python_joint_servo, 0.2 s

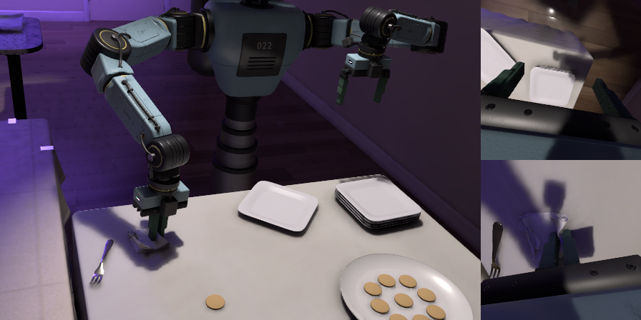R joints 96 49 -122 77 95 -66 12, 510 -400 14, 1 -9 -100, -25 96 -9, 8. L joints 101 49 -80 122 106 -102 75, 349 191 245, 0 0 -100, 0 100 0, 110. Torso joints 186. Camera 1390 -621 737, -79 37 -49, 36 93 11
right.servo_j([1.679, 0.861, -2.131, 1.350, 1.665, -1.149, 0.215])
right.gripper.move(0.008)
left.servo_j([1.764, 0.855, -1.394, 2.128, 1.855, -1.774, 1.314])
left.gripper.move(0.110)
torso.move(0.186)

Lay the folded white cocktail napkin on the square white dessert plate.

right.servo_j([1.671, 0.864, -2.132, 1.337, 1.666, -1.148, 0.202])
left.servo_j([1.765, 0.852, -1.395, 2.125, 1.855, -1.774, 1.314])
